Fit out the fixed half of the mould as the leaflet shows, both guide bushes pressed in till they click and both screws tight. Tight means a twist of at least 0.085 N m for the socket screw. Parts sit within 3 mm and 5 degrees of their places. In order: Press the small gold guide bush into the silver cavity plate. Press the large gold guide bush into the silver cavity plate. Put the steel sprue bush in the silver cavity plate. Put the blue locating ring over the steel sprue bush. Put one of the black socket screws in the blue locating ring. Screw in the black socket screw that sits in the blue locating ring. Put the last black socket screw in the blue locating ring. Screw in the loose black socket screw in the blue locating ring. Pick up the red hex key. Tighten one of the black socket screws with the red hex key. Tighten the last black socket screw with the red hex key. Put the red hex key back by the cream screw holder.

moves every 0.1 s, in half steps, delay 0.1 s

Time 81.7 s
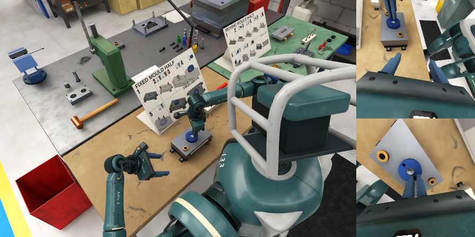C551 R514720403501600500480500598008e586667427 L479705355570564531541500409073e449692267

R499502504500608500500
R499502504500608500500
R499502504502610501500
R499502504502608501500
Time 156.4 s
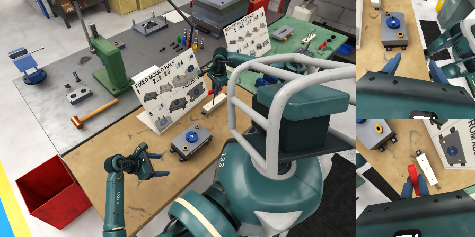C551 R542698452500600499453501588015e613649428 L479705355570564531541500409073e449692266

R549526578502472501500e509498497
R542528572503476499500e500498500
R533526556503480499500
R525522541500486500500
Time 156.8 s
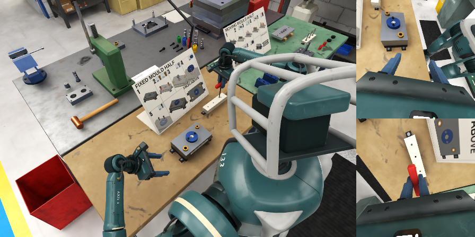C551 R553704471500600500435500576015e615649427 L479705355570564531541500409073e449692267

R514512521500492500500
hold
hold
hold
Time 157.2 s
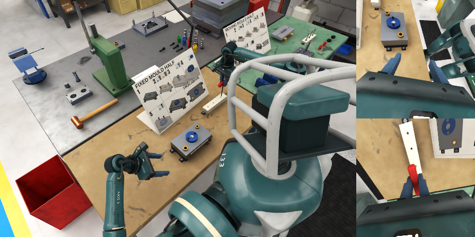C551 R555706475500600500431500573015e614649427 L479705355570564531541500409073e449692267

hold
R497504501499500502500
R496508501
R496510499
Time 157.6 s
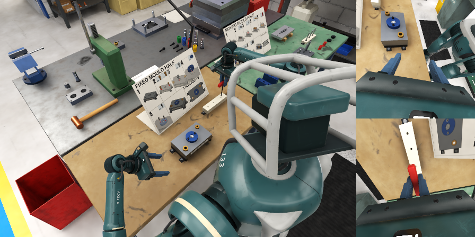C551 R555707475500600500431500573015e614650427 L479705355570564531541500409073e449692267

R500512500
R500512500
R500512500
hold
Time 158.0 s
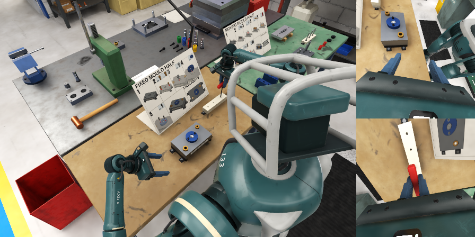C551 R555709475500600500431500573015e614650427 L479705355570564531541500409073e449692267

hold
hold
R500514500
R500526500499500502500
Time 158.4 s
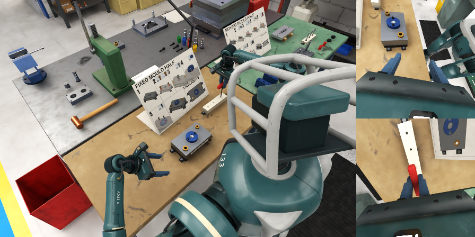C551 R555711475500600500431500573015e614651427 L479705355570564531541500409073e449692267

R498526499
R498518499
R498510499
hold
